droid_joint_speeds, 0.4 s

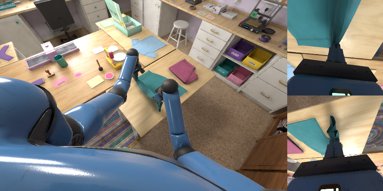R joints -32 16 110 3 -110 -23, 479 46 182, 21 18 -96, -82 57 -7, 6. L joints 6 41 58 2 -97 46, 666 273 113, 3 -3 -100, -78 62 -4, 4. Torso joints 673. Base. Head 18 58. Camera 96 21 824, 50 16 -85, 31 -95 0

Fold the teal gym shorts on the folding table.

[0.22, 0.06, -0.04, 0.11, 0.09, -0.23, 0.92, -0.06, 0.14, -0.23, 0.01, 0.12, 0.19, 0.99, 0.000, 0.000, 0.000, 0.000, 0.00, 0.00]
